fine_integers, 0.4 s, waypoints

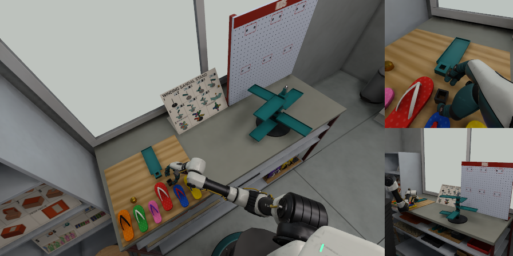R 561 -278 63, 31 48 -82, 84 -54 0, 47, tips 15 15 124, 23 77 126, 6 77 125, -10 40 66, -21 39 59. Base. Camera 198 6 1025, 31 -53 -79, -93 -35 -12
56148,-27831,6284,-24118,-13220,-7629,4669,1480,1537,12442,2339,7709,12569,624,7703,12544,-965,3989,6567,-2146,3889,5945,0,0,0

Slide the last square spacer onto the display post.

56808,-26782,3145,-24094,-13211,-7600,4034,1457,1720,12405,2338,7624,12518,622,7626,12495,-963,3982,6639,-2137,3892,6000,-7,-12,3
